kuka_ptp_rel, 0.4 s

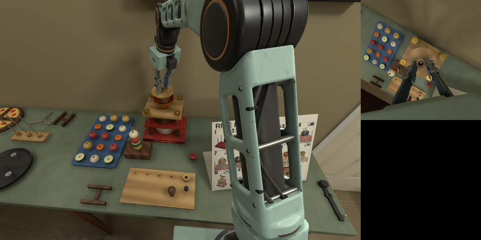R joints -22 29 2 78 4 60 -22, 587 259 299, 18 16 -97, 68 -73 0, 27. Torso joints 449. Base. Head 4 46. Camera 0 141 706, 69 5 -72, 7 -100 0

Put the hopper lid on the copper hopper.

PTP_REL {A1 0.14, A2 1.04, A3 0.17, A4 3.12, A5 0.07, A6 -4.17, A7 -0.33}
GRIP(17.0)
